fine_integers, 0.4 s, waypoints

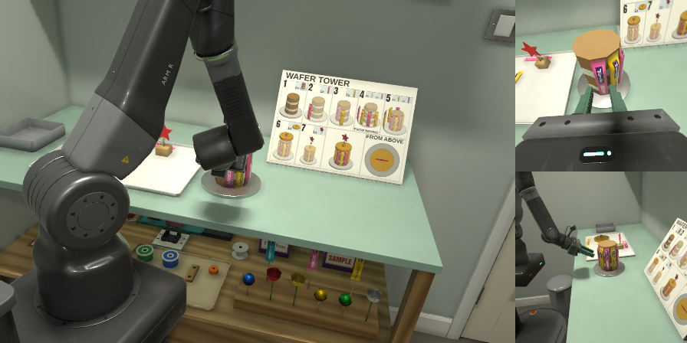R 509 -20 105, 79 26 -55, 28 -96 -4, 30. Base. Camera -304 -429 561, 82 33 -46, 41 -91 9
50896,-2029,10541,-26042,-3425,-13828,3032,0,0,0

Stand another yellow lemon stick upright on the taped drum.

48834,2526,14541,-23841,-2787,-12639,3332,9,66,-1
